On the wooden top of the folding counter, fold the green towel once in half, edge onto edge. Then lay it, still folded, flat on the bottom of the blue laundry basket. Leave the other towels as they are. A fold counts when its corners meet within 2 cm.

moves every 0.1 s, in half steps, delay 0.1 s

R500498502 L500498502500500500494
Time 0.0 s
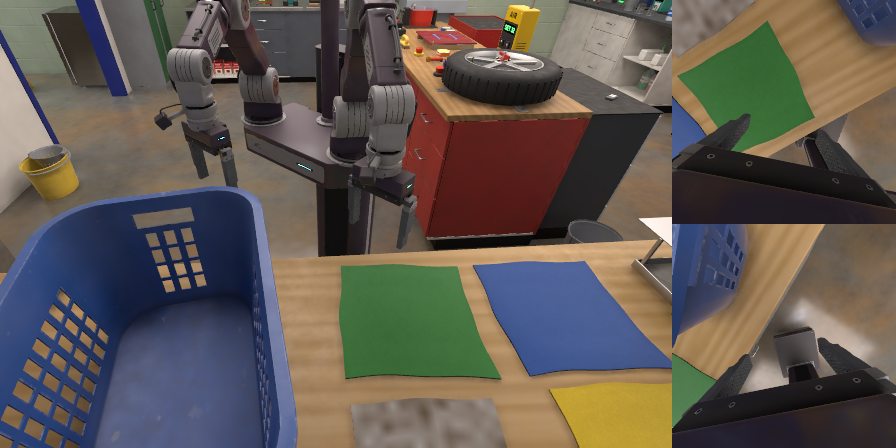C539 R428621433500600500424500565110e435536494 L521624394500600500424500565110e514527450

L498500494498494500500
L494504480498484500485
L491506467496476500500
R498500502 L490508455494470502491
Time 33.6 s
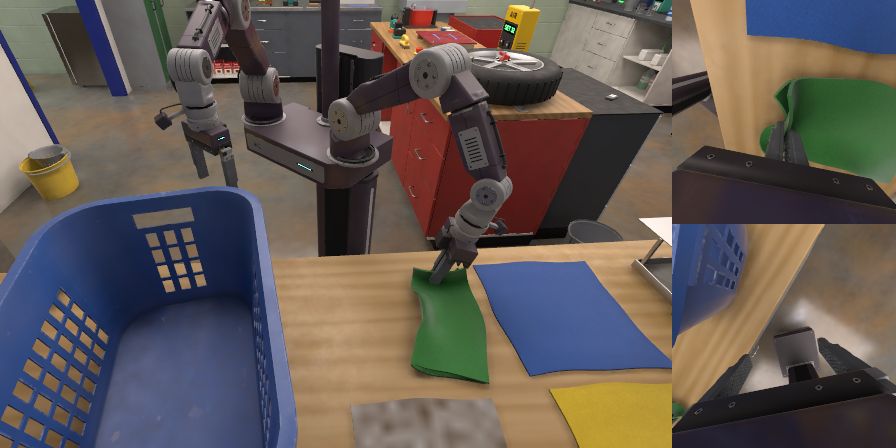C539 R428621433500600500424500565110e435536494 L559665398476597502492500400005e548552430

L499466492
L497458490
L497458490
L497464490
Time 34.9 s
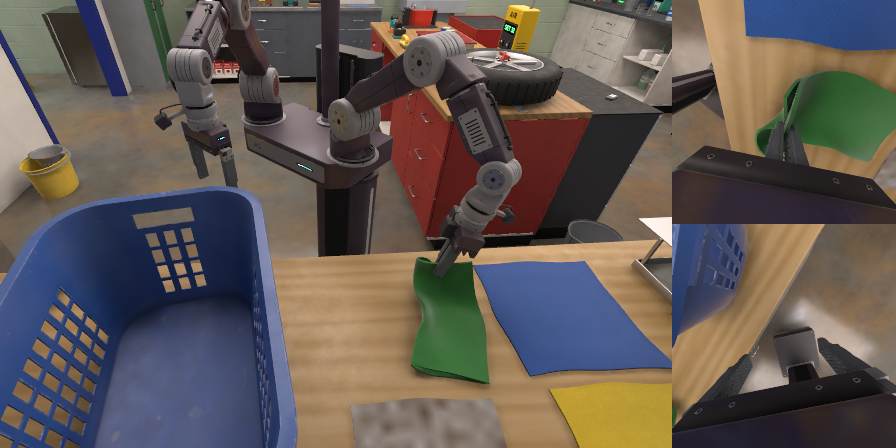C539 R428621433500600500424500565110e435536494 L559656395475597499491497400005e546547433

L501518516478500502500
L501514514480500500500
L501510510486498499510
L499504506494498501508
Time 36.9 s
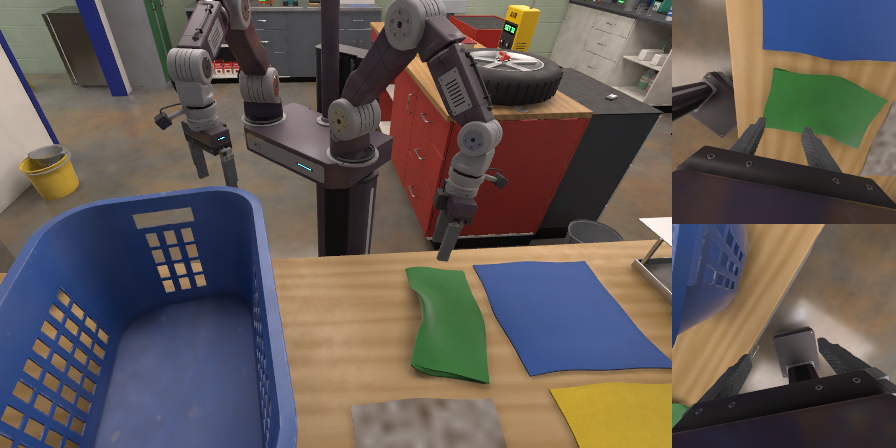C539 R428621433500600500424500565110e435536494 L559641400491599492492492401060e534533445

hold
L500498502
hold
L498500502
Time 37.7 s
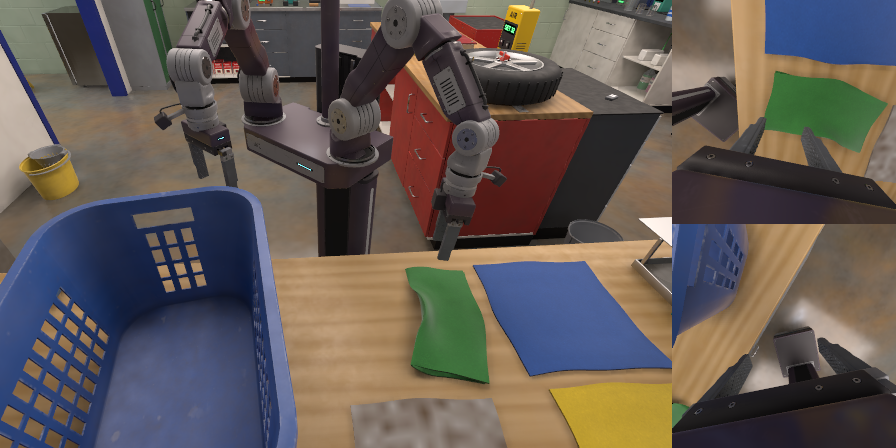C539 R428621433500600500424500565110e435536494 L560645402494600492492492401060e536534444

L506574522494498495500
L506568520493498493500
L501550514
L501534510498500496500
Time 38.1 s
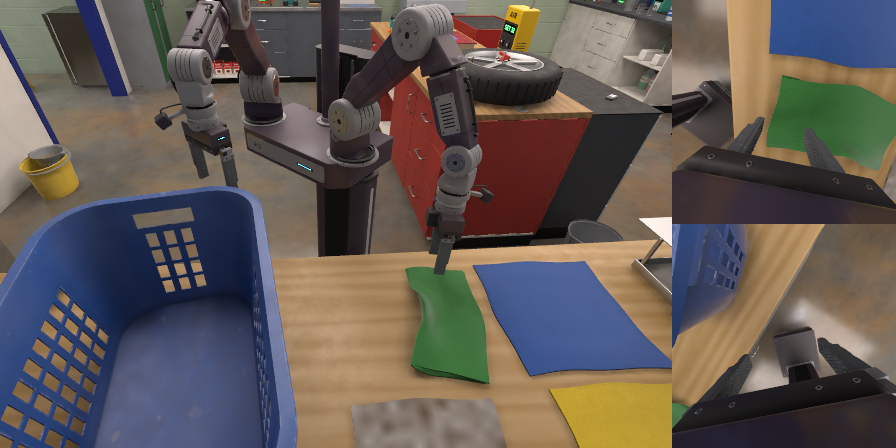C539 R428621433500600500424500565110e435536494 L561659405498599488492488401066e540538440

L501524506
L498522504
L498520502
L498520500498500500491
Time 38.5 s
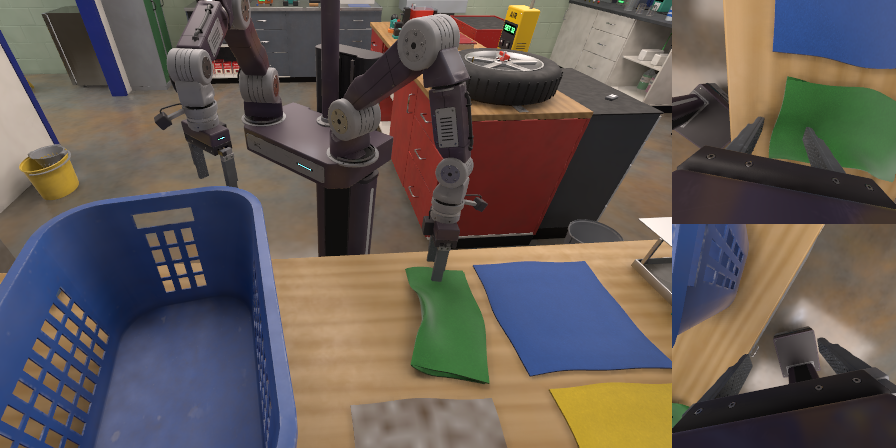C539 R428621433500600500424500565110e435536494 L561666406499599487492487401066e543542437

L498512496496500500500
L499502492494500501481
L499502488492500501500
L499500486490500501490
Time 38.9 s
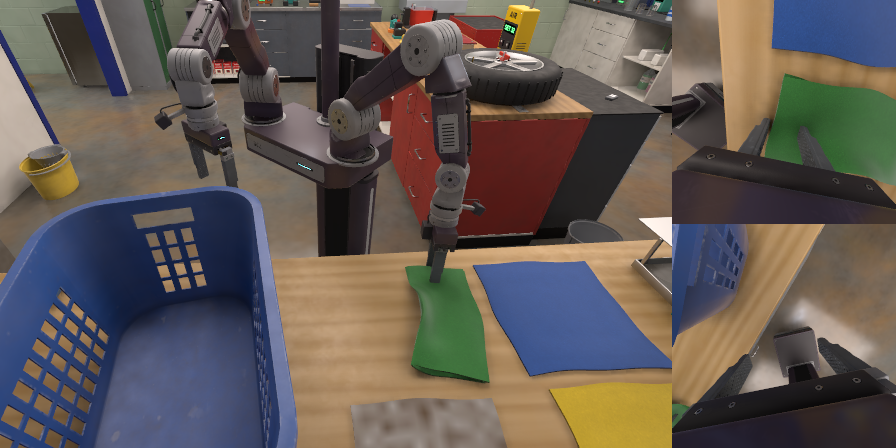C539 R428620433500600500424500565110e435536494 L561668405499599485492485402047e544543436

L497500484490500501500
L497500486490500501490
L497502484486500501500
L499500486486500501497
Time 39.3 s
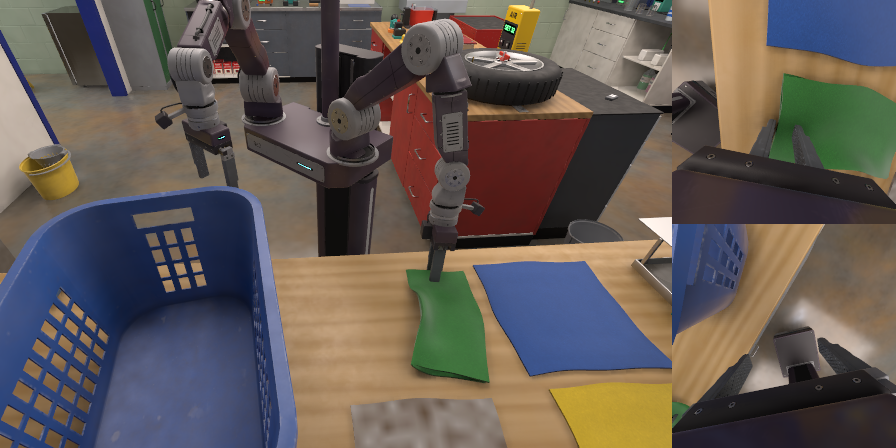C539 R428620433500600500424500565110e435536494 L561668403498598478492478403030e545543437

L501502486490500501500
hold
hold
L501502488
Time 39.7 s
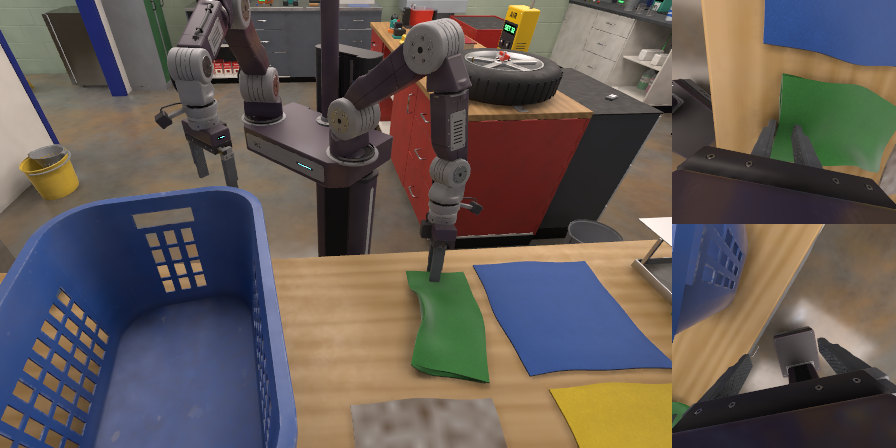C539 R428620434500600500424500565110e435536494 L561668403498596473492473404028e546543438

hold
hold
L501502492498500500497
L500502496500500500497
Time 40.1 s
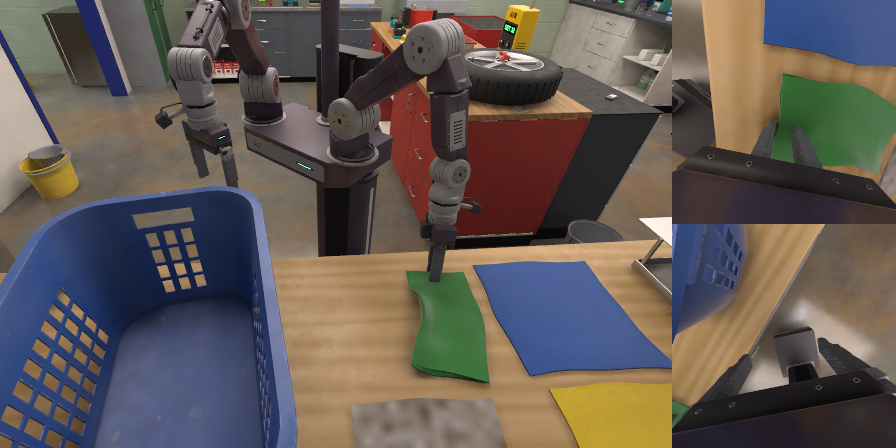C539 R428620434500600500424500565110e435536494 L561668403498596474492474404027e546543438

L500502498500500500497
L500500498498500500497
L500500498498500500497
L500498496498500500497
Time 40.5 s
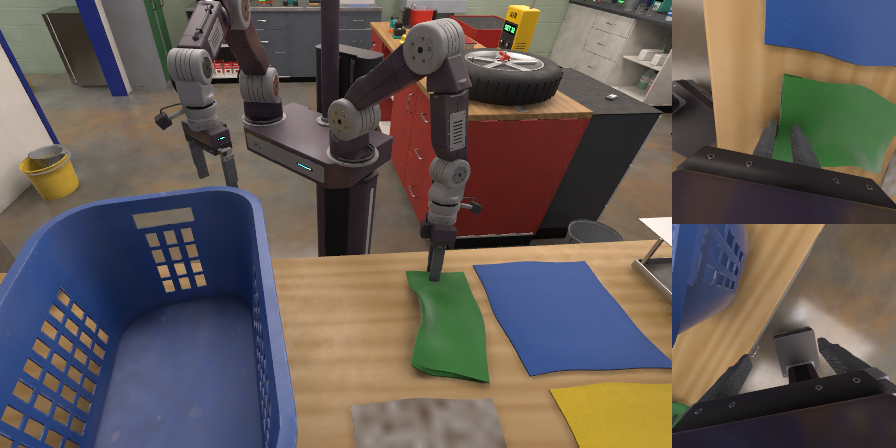C539 R428621433500600500424500565110e435536494 L561668403498597474492474404025e546543438

hold
L500496498498500500497
hold
L500494500500500500497
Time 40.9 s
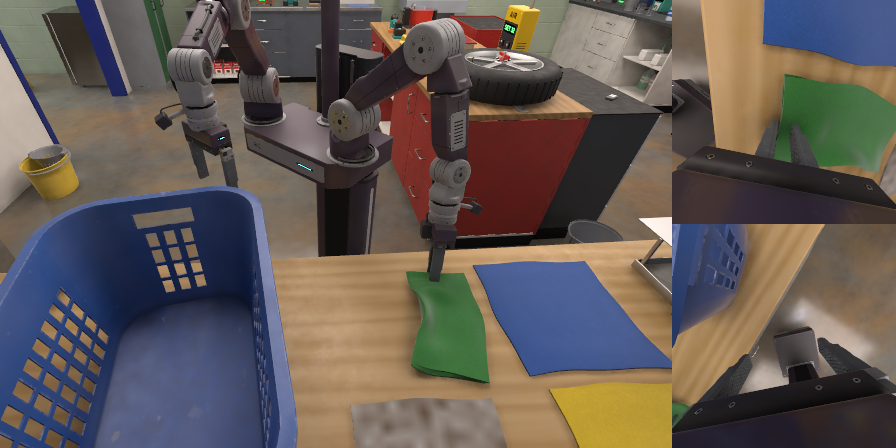C539 R428621433500600500424500565110e435536494 L561668403498596473492473404021e546543438

L498494500
L498494500500500500497
L498494500
L500492500500500500497
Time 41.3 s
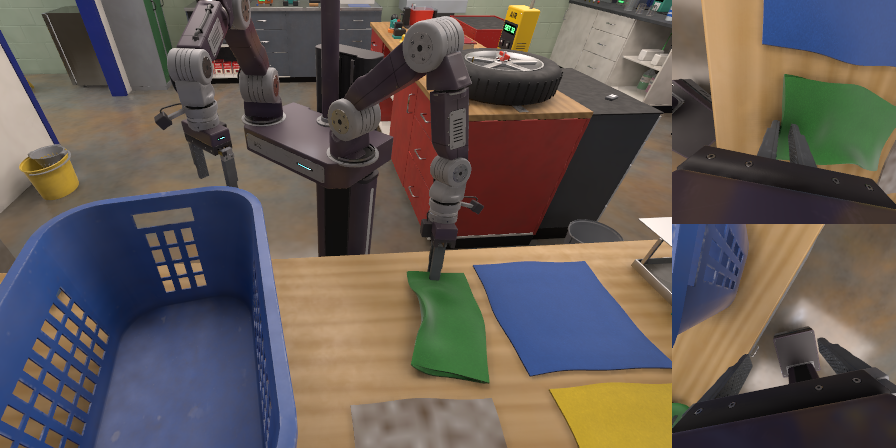C539 R428621433500600500424500565110e435536494 L561667402498596473492473404017e545542439

L500492500
L500492500500500500497
L498490500
L498488498500500500497
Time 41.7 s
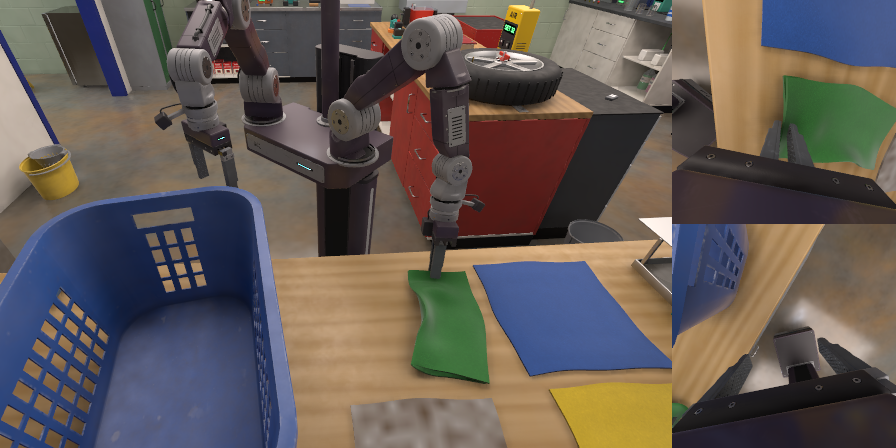C539 R428621433500600500424500565110e435536494 L561665402498596474492473404013e545541439

L498488496
L498486496500500500497
L498484496
L500484496500500500497
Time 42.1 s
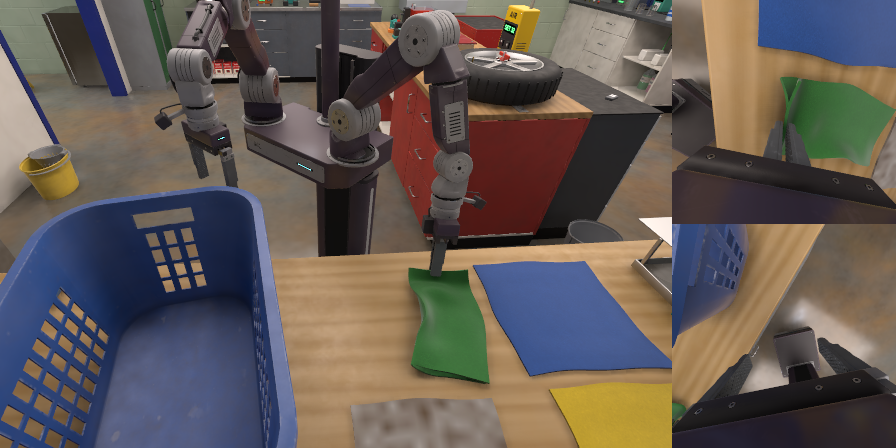C539 R428621433500600500424500565110e435536494 L561662401498596474492474404008e543539441

L500484496
L498484496
L498484496
L500486496
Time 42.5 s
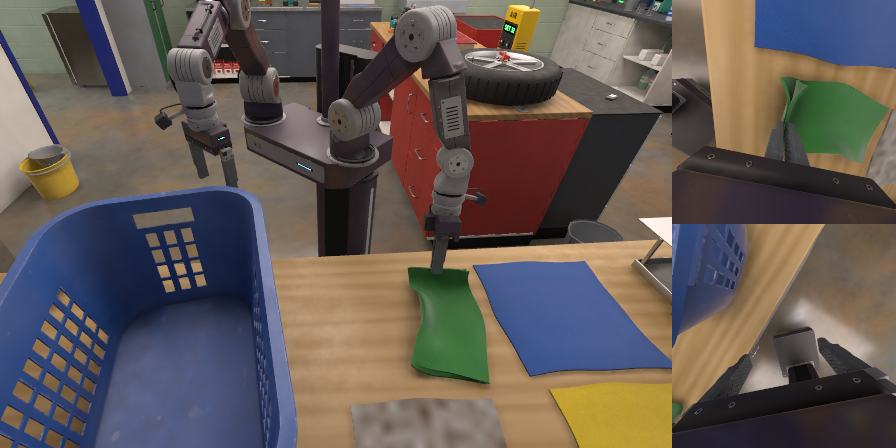C539 R428621433500600500424500565110e435536494 L560659400498597474492474404006e541538442

L500490498498500500506
hold
hold
hold
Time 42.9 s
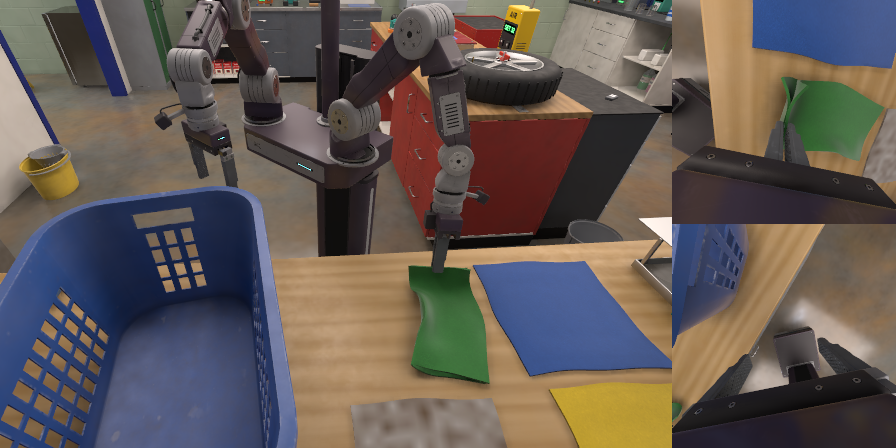C539 R428621433500600500424500565110e435536494 L561658400498596473492473404006e541537442

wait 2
L498504500
L498508500
L500510498
L500510498500500500510
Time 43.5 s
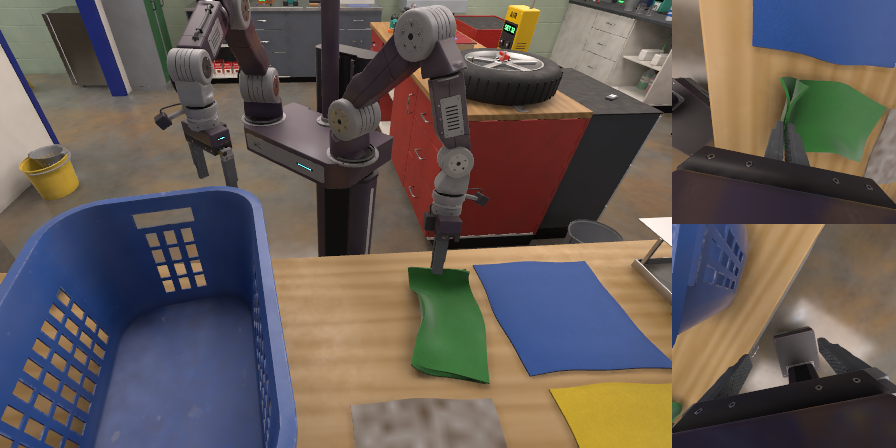C539 R428621433500600500424500565110e435536494 L560660399498596473492473404006e542538441

L500506500500500500506
hold
hold
L498498502
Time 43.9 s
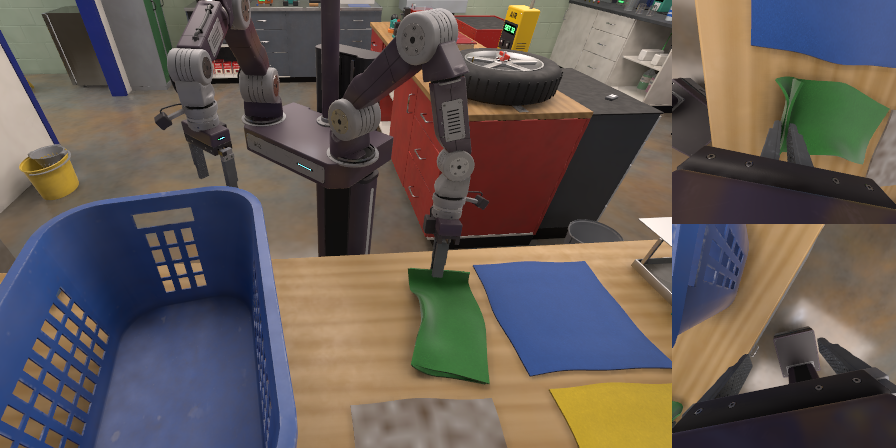C539 R428621433500600500424500565110e435536494 L561661399497596474492473404012e542539440

L498504500
L500510498500500500504
L502512496501502508500
L504512498503506516500
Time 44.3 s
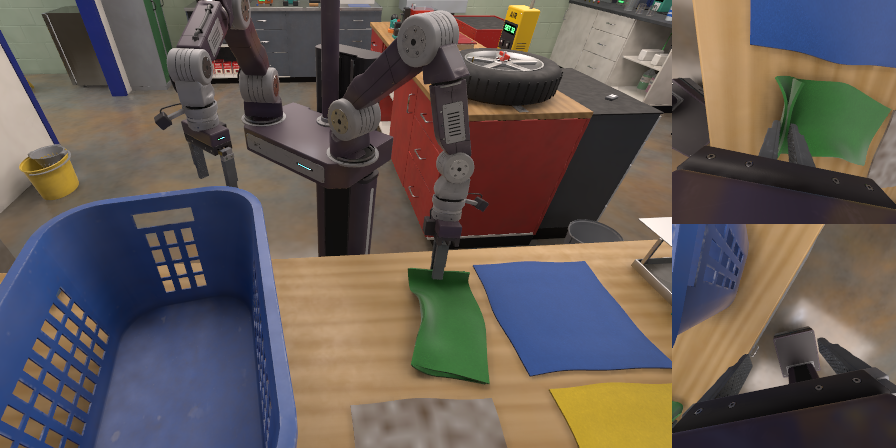C539 R428621433500600500424500565110e435536494 L561663398495596474492474404016e544541439

L506510498504506520500
L504510500506506522500
L504510500506506522500
L502510500506504520500
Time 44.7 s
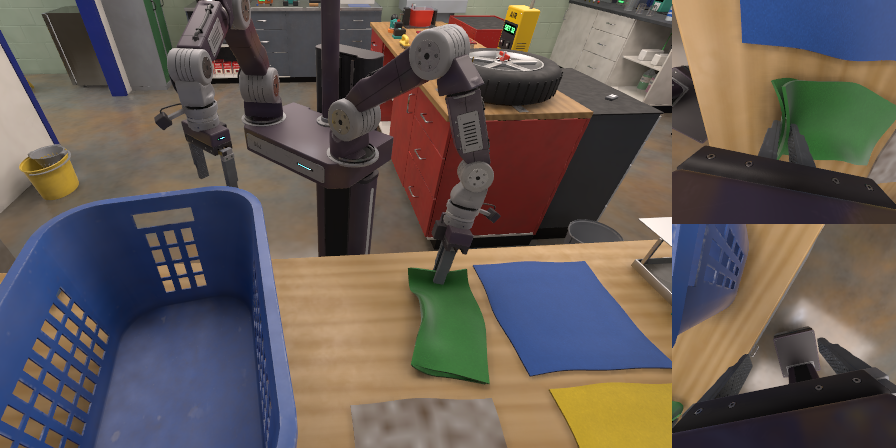C539 R428621433500600500424500565110e435536494 L562666398479595479492477403016e550547437

L500504500503502512500
L500500502
hold
L498498502500500500497
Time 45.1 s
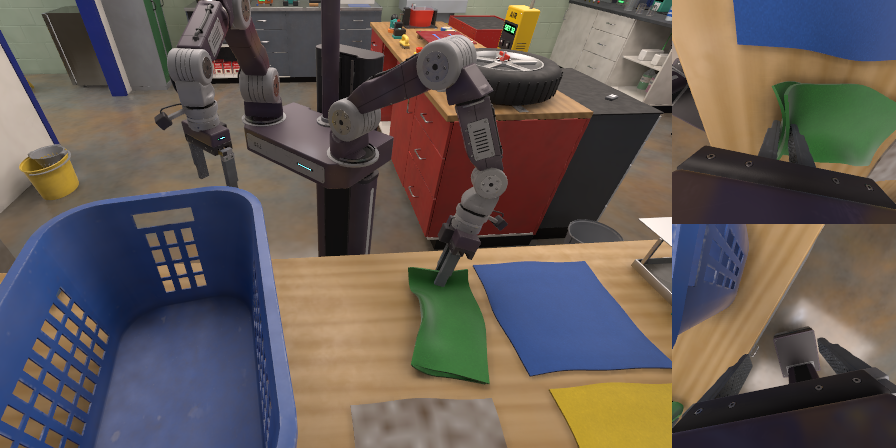C539 R428621433500600500424500565110e435536494 L562666398474595480492478403016e553550437

hold
L498498500500500500497
L498498500500500500497
L498498502500500500497
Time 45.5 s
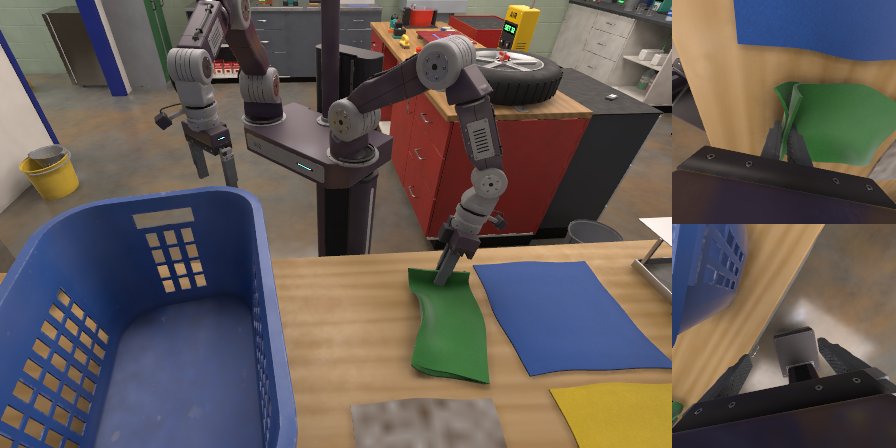C539 R428621433500600500424500565110e435536494 L562666397474595481492478403010e553550436

hold
L500498502500500500497
hold
hold
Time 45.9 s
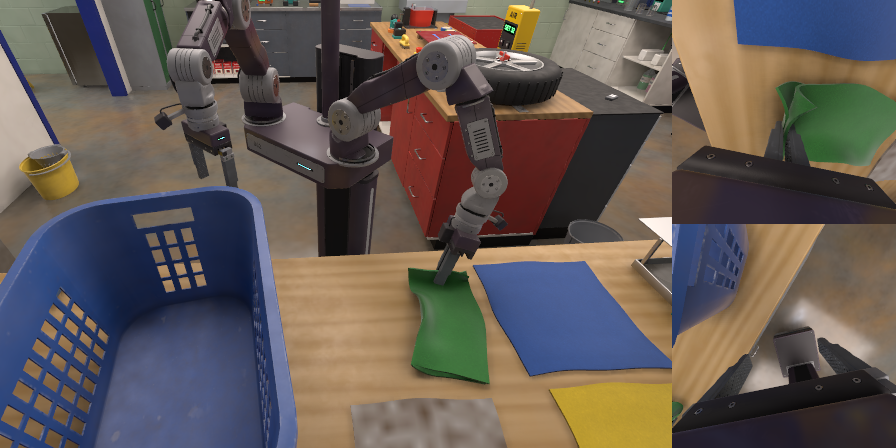C539 R428621433500600500424500565110e435536494 L562666398474595481492478403006e553550437

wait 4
L497482492
L497462484498500500500
L496442476
L494432470498500500500
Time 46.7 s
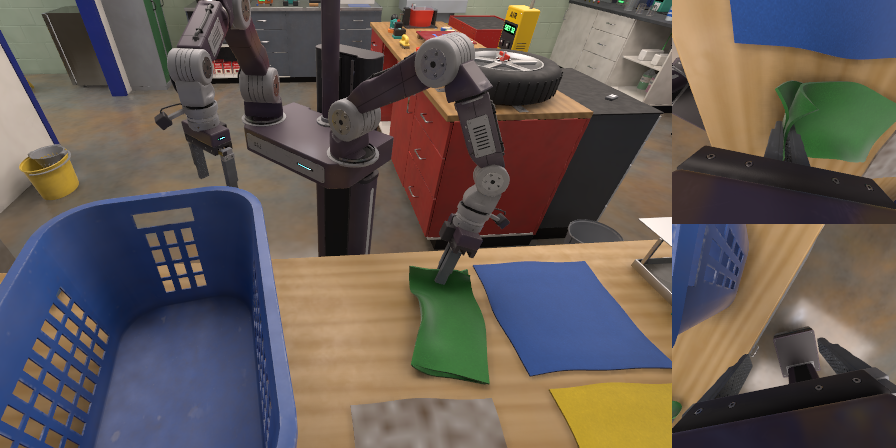C539 R428621433500600500424500565110e435536494 L562661395474594480492477403006e550546437

L493424466496500500500
L493420466492500501500
L491414465490500501500
L491406461486500501500
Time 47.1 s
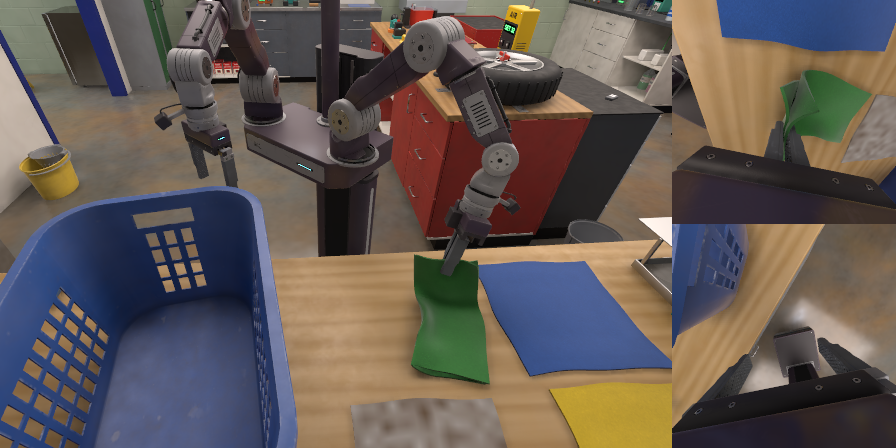C539 R428621433500600500424500565110e435536494 L561645388474594477492474404006e543540441

L490398457484500501500
L489396459484500503500
L487396461482500503500
L485396463480500502500
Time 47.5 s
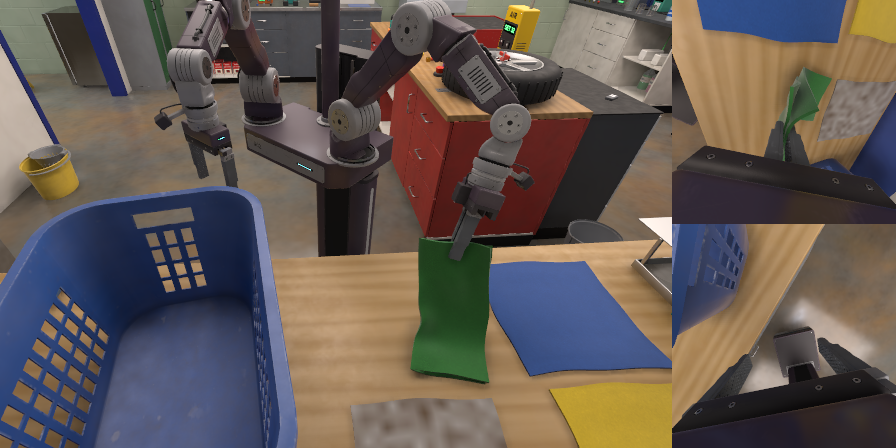C539 R428621433500600500424500565110e435536494 L559627380474591469492466406006e539535444

L481392467480500502500
L477388470480498502500
L474384476478498502500
L468380481476498504500
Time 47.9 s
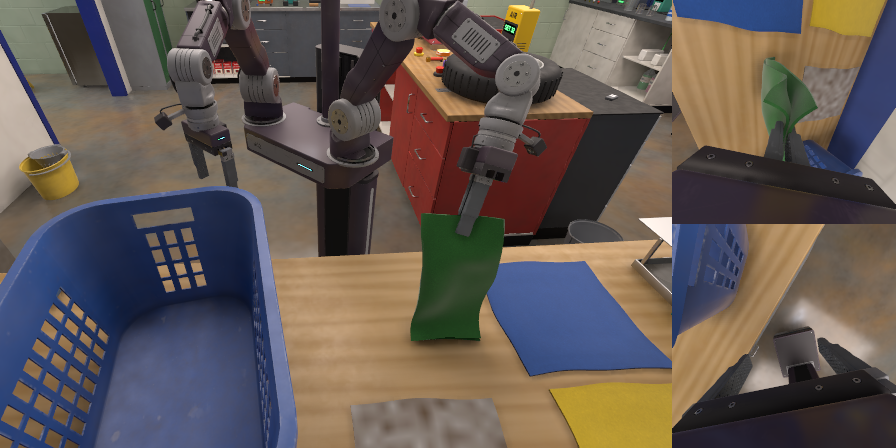C539 R428621433500600500424500565110e435536494 L554601372474585455493452413006e531529452

L464380483476496504500
L462382483478496502500
L455384486478496502500
L447386486478496502500
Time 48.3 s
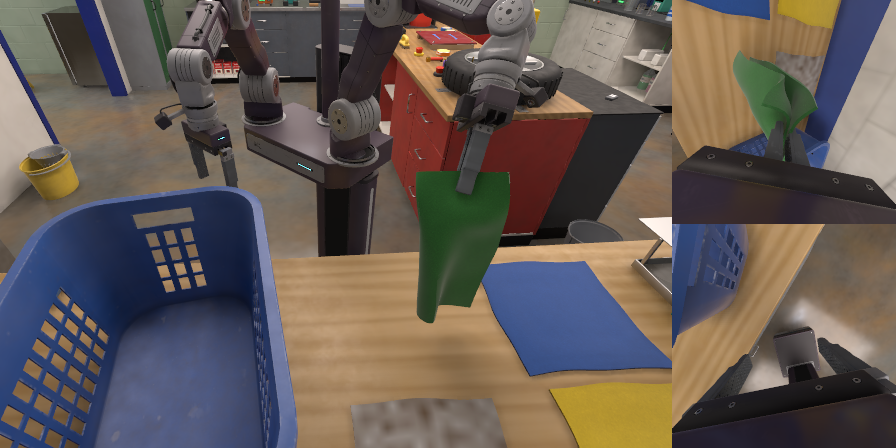C539 R428621433500600500424500565110e435536494 L548579368474578443496440420006e526526457

L437392487480496502500
L429398488482498502500
L421402491482496502500
L415406491484496503500
